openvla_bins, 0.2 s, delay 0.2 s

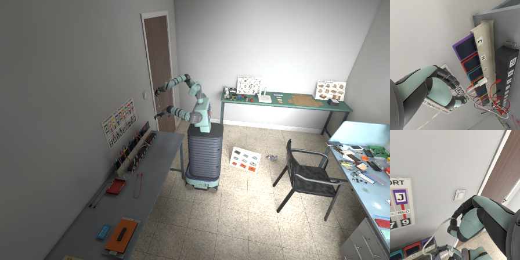R -432 -374 2111, -51 79 32, -46 -58 67, 0, tips 14 32 90, 16 43 92, 6 38 54. L -445 -125 2279, -17 78 -61, 98 10 -15, 28, tips 13 -19 104, 17 -60 106, 3 -60 106. Base. Camera 2147, -1 -83 -55

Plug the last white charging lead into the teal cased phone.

125 127 130 127 109 114 0 128 128 128 128 128 128 128 128 128 128 128 128 128 128 128 89 128 128 128 128 128 128 128 128 128 128 128 128
